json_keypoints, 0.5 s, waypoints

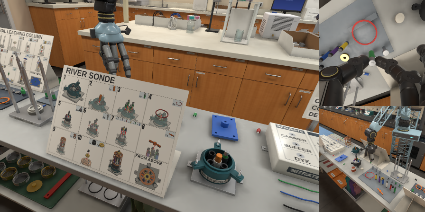R 726 -145 210, -1 0 -100, -72 -70 0, 8, tips 0 -16 175, 30 94 176, 0 15 177, -30 95 176. Base. Camera 3 -413 480, 86 6 -51, 11 -99 6
{"arm": {"points": [726.7, -144.8, 329.8, 736.3, -134.7, 209.7, 715.9, -154.5, 209.8], "thumb": [0.0, -16.5, 175.1], "index": [30.3, 94.3, 176.3], "middle": [0.0, 15.3, 177.4], "ring": [-30.3, 94.6, 176.3]}, "base": [0.0, 0.0, 0.000]}

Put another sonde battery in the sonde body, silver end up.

{"arm": {"points": [679.4, -336.4, 344.6, 686.9, -329.9, 224.6, 671.4, -342.6, 224.6], "thumb": [0.0, -6.4, 170.8], "index": [30.3, 94.1, 176.4], "middle": [0.0, -1.1, 170.4], "ring": [-30.3, 95.0, 176.1]}}
